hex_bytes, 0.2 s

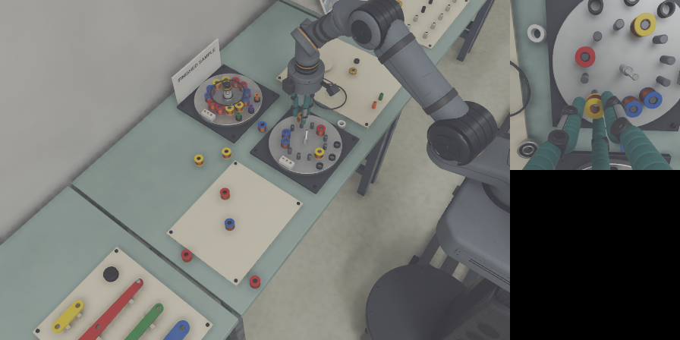R 120 1103 917, 1 100 -1, 13 -1 -99, 26. Base. Camera 2035, -2 84 55, 100 2 0

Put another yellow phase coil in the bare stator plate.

805803811809847800DC1800800800
